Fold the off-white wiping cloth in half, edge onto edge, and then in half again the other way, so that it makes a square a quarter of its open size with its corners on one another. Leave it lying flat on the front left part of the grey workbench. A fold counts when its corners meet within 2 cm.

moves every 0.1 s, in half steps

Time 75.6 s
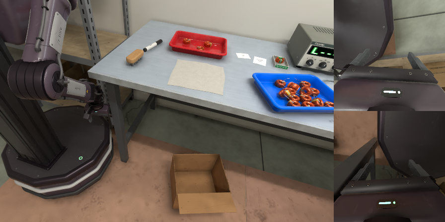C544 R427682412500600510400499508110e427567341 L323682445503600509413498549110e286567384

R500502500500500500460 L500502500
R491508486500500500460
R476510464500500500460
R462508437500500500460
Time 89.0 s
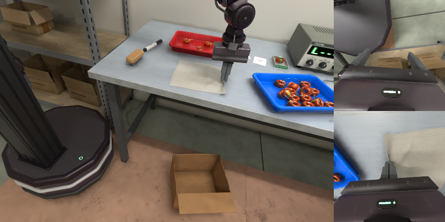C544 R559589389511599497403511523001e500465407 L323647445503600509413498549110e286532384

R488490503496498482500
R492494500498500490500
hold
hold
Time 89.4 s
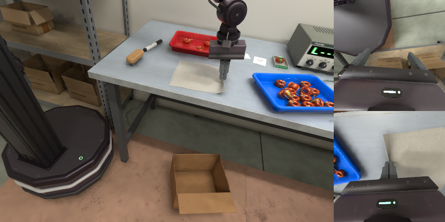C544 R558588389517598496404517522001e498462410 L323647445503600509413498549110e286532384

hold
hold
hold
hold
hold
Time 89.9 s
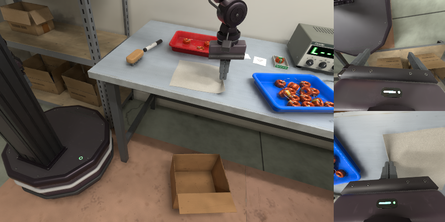C544 R558588389517598496404517522001e498462410 L323647445503600509413498549110e286532384

hold
hold
hold
hold
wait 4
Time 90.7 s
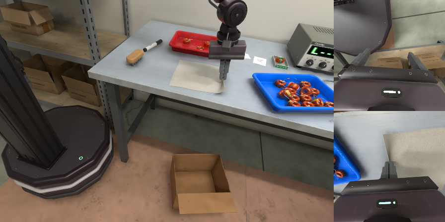C544 R558588389517599496404517522001e498462410 L323647445503600509413498549110e286532384

hold
hold
hold
hold
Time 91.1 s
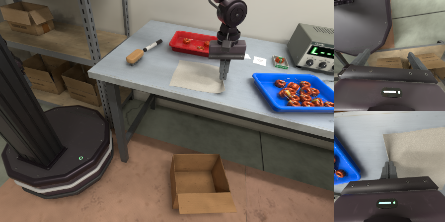C544 R558588389517599496404517522001e498462410 L323647445503600509413498549110e286532384

hold
hold
hold
hold
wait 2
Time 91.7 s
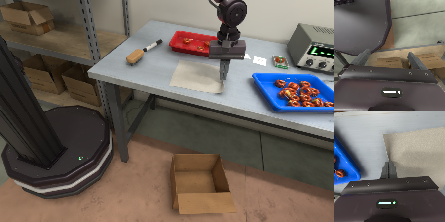C544 R558588389517599496404517522001e498462410 L323647445503600509413498549110e286532384

hold
hold
hold
hold
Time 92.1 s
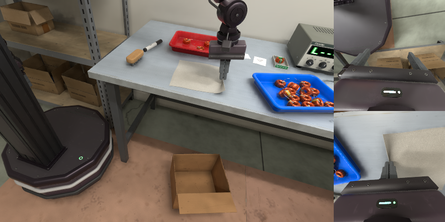C544 R558588389517599496404517522001e498462410 L323647445503600509413498549110e286532384

hold
hold
hold
hold
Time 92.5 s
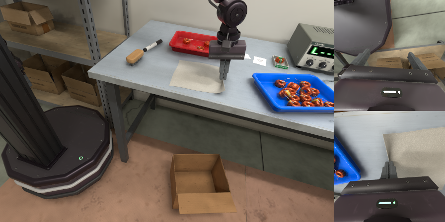C544 R558588389517599496404517522001e498462410 L323647445503600509413498549110e286532384

hold
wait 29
R484496501498500492506
R466494503497498484500
R452492506496498482500e483470532
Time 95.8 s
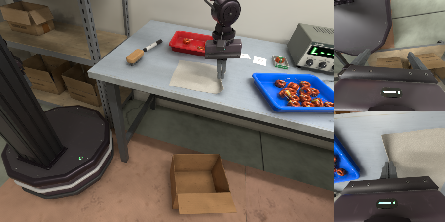C544 R554587390522597495405523521001e497459412 L323647445503600509413498549110e286532384

R445494510497500486500e483472532
R441498511497500488500e482476529
R439500511498500490500
R439500513499500494500e487474497
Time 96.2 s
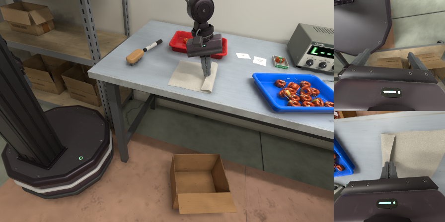C544 R542586392531595493408532521002e493454419 L323647445503600509413498549110e286532384

R439502513499500494500e489474488
R437502514499500494500e490478490
R439502511498500492500e492480483
R439502513497500488500e495486487
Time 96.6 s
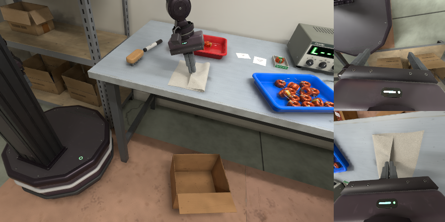C544 R528586395536593492409537520002e491449415 L323647445503600509413498549110e286531384

R439504513497500484500e498498500
R447506510496500480500
R455508508495502479500
R466510505495502477500
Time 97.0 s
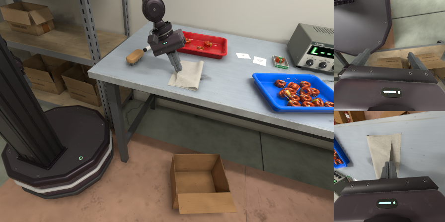C544 R517587398549587489416550519001e493451415 L323647445503600509413498549110e286532384

R477510505495500479500
R484510503497500484500
R492508502497500488500
hold
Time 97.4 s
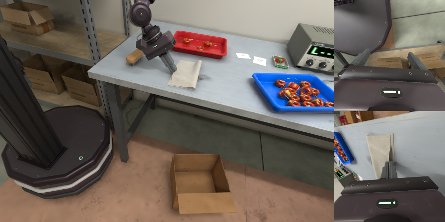C544 R514589399559580486422560518001e497459411 L323647445503600509413498549110e286531384

hold
hold
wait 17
R498502500500500500514
R498502500500500500511
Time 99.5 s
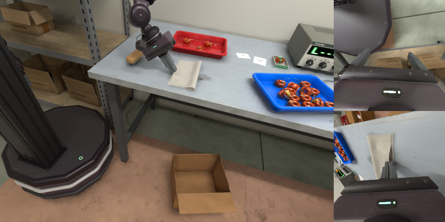C544 R513589399560579486423561518001e497459411 L323647445503600509413498549110e286531384

hold
R498500498
Re496498511
hold
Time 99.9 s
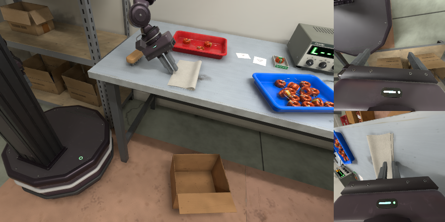C544 R513589398560579486423561518012e497459411 L323647445503600509413498549110e286531384

hold
R492496502
R484490501500500502500
R480482502502500510500
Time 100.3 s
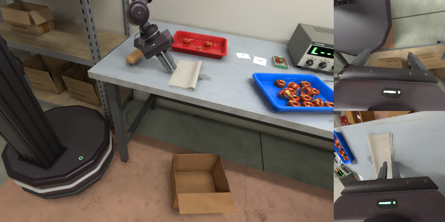C544 R512588399559579486423561518012e497458412 L323647445503600509413498549110e286531384

R480472504504498518500e463434516
R490464508500486518500e456424497
R501458512496472517516e456426477
R510460518490456521500e455430461
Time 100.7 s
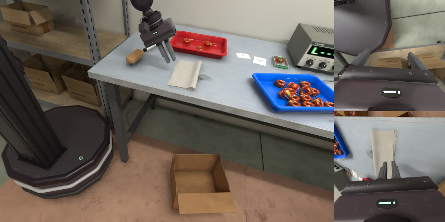C544 R510580401549586491414550508012e488444412 L323647445503600509413498549110e286531384

R516466527487444523500e455440446
R522474536485440524500e464456440
R525478542485438524500e475474440
R528482545483438526500e487490441
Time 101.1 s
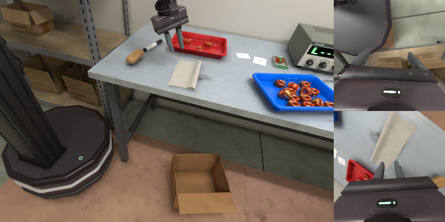C544 R516572409532595501414529459028e480433399 L323647445503600509413498549110e286531384

R529486549483438526500e499506449
R529490547485438524500e513518458
R528492545485438524500e524528470
R524496542485440526500e527528502
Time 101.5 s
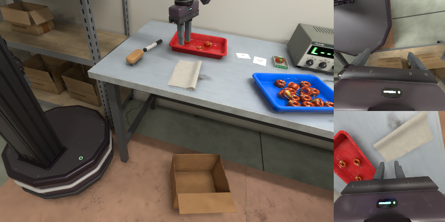C544 R523569420512599500440507421028e483437390 L323647445503600509413498549110e286531385

R520494537485440526500
R514496526486448521500
R508498517489458517500
R504500509496474509500
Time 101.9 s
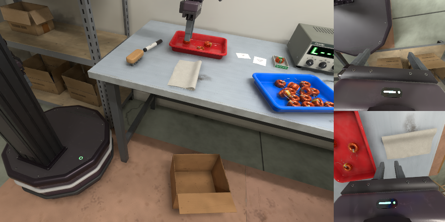C544 R526569425498600493472492404028e487441398 L323647445503600509413498549110e286531384

hold
hold
R505526497
R513552495
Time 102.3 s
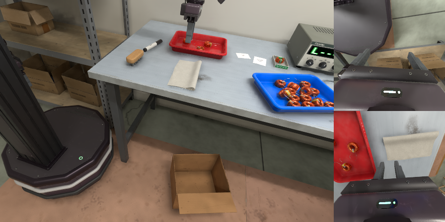C544 R527572425498600493473493404028e488442400 L323647445503600509413498549110e286531384

R515562495498500500500
R516558497
R514556497
R513554495
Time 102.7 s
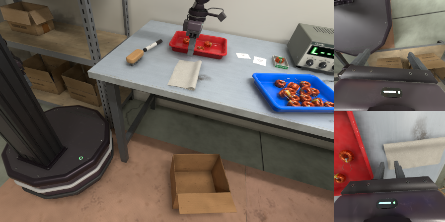C544 R530584424497600492473492404028e495453401 L323647445503600509413498549110e286531384

R507544496e516532507
R502530498e508518507
R500520500
R498516500
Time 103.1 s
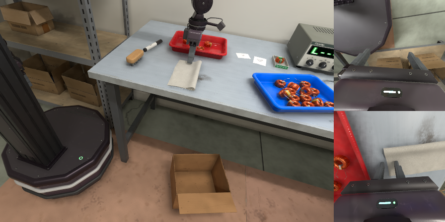C544 R531592424498600492473492404028e498459402 L323647445503600509413498549110e286532384

R498510500
R498506498
R498506500
hold
hold
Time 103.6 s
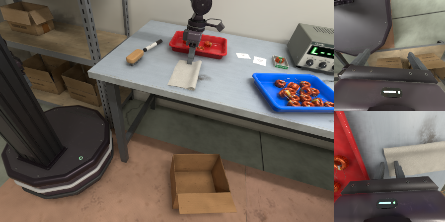C544 R531592424498600492473492404028e498460402 L323647445503600509413498549110e286532384

R498506498500500500472
hold
hold
hold
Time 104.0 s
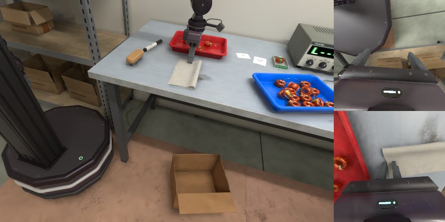C544 R532592424498600493473492404010e498461402 L323647445503600509413498549110e286532384

hold
R497506497
hold
hold
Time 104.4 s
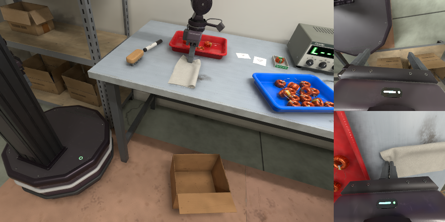C544 R531592424498600492473492404002e498460402 L323647445503600509413498549110e286531384

hold
hold
R500502498508500498500
R500492498521500493500
